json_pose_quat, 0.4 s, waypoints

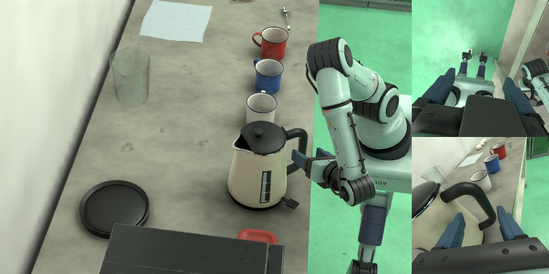R 113 -336 138, -78 -48 -39, -44 88 -21, 61. L 296 -30 369, 0 0 -100, 0 -100 0, 94. Camera 1352 -450 1407, -70 -8 -71, -14 99 2
{"right": {"position": [0.113, -0.336, 0.138], "rotation": [0.510, 0.134, -0.823, 0.211], "gripper": 0.061}, "left": {"position": [0.296, -0.030, 0.369], "rotation": [0.001, 1.000, 0.000, 0.000], "gripper": 0.094}}

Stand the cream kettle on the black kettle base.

{"right": {"position": [0.086, -0.338, 0.123], "rotation": [0.508, 0.131, -0.826, 0.207]}}
